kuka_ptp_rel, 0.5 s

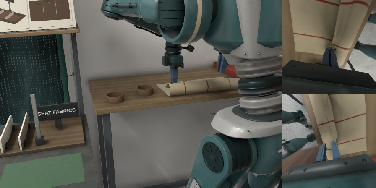R joints 98 52 -116 124 -95 62 -8, 368 -168 87, 2 15 -99, 98 -19 0, 18. L joints 92 13 -115 91 -87 65 -24, 435 18 43, -1 -1 -100, -98 18 1, 2. Torso joints 447. Base. Camera -662 630 427, 87 -36 -33, -40 -92 -4

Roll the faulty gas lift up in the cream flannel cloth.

R: PTP_REL {A1 -7.66, A2 0.12, A3 0.83, A4 2.68, A5 -8.47, A6 -14.45, A7 4.96}
L: PTP_REL {A1 0.03, A2 0.08, A3 -0.01, A4 0.09, A5 -0.01, A6 0.00, A7 0.00}
L: GRIP(0.0)
